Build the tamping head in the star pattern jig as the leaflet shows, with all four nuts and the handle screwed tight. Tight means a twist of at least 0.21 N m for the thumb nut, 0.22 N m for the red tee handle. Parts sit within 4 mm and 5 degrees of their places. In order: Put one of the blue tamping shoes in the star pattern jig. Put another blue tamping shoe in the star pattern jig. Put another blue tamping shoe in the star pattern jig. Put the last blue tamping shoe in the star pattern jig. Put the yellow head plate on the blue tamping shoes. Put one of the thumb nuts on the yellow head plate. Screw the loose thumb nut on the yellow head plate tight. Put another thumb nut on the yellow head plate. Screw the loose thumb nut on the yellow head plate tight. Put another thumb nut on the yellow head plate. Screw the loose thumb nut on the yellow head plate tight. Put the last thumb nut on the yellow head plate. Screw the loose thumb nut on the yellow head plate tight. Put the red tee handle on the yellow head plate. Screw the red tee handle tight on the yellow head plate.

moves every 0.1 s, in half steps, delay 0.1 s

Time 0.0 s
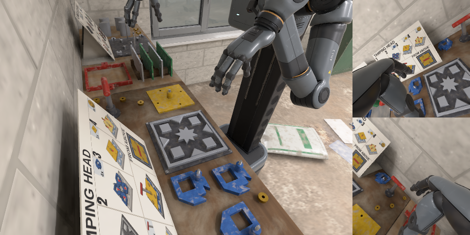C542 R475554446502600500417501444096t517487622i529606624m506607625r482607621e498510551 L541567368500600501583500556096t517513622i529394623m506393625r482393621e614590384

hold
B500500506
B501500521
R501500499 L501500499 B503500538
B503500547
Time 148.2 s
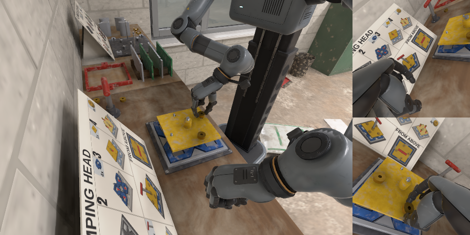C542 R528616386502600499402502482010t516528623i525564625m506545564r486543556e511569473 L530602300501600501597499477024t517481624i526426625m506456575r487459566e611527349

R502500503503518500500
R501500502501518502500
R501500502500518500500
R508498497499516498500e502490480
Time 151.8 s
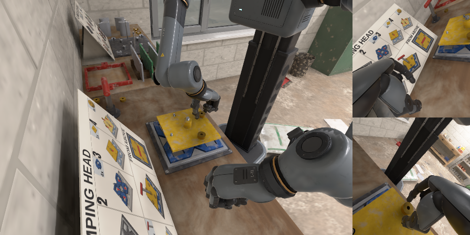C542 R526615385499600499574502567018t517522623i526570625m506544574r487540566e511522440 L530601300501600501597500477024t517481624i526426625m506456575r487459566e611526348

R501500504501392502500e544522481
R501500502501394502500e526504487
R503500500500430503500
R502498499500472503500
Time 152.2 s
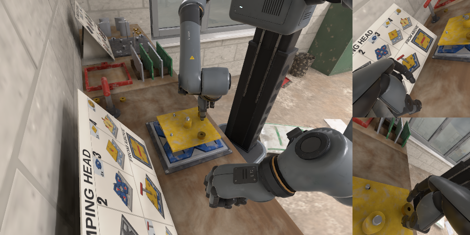C542 R527616386500600499502501600018t517522623i526570625m506544574r487540566e519527436 L530602300501600501597499477024t517481624i526426625m506456575r487459566e610526348

hold
hold
R501500502500504500500t500501500i500499500e498512504
R503500500500510500500t500507500i500494500e497516505 Le500504503
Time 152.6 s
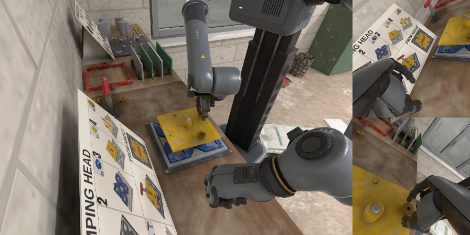C542 R527616386499600498490502599018t517522623i526570625m506544574r487540566e520526436 L530602300501600501597499477024t517481624i526426625m506456575r487459566e611526348

R500500500500520500500t500502500i500497500e497518505
R502500499500532500500t500505499i500495499m500500499r500500499
R499500498500562500500t501510497i500491497m500500497r500500497
R499500498500590500500t502517496i499486495
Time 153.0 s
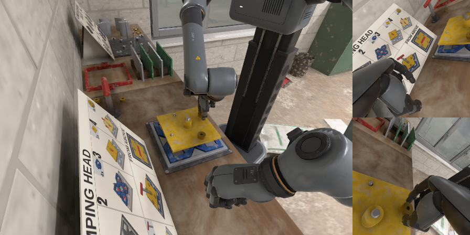C542 R527616386499600499505501600013t517525623i525566625m506544574r487540566e519530437 L530602300501600501597499477024t517481624i526426625m506456575r487459566e611527349

R496500498500604500500m500500497r500500497
R496500498500606500500t503517496i499486496m500500497r500500497
R497500500500606500500m500500497
R496500501499608498500t505516496m500500497r500500497
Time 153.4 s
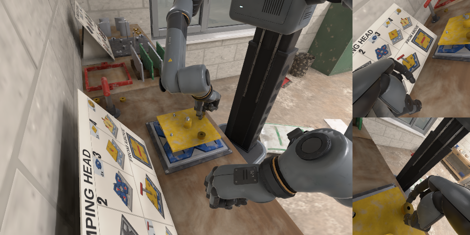C542 R527616385498600500564502577009t515528623i525563624m506544571r487541563e510534444 L530602300501600501597499477024t517481624i526426625m506456575r487459566e611527349

R496500501499608498500i499486495m500500497r500500497e420510589
R496500501499606498500m500500497
R495500504499606498500m500500497r500501497
R497502505500606500500
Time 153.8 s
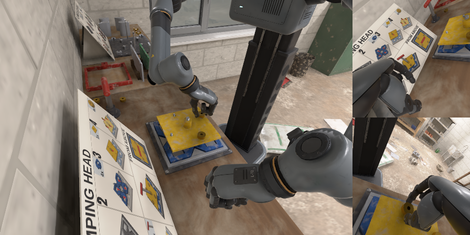C542 R526616386498600501600502496009t514528623i525563624m506544567r487541559e493536462 L530602300501600501597499477024t517481624i526426625m506456575r487459566e611527349

R497502505500608500500t506515496i499485495m500501498
R498500507497602500500m500501498r500501499e469434538
R499500506497584500500e485408497
R502502506499564498500
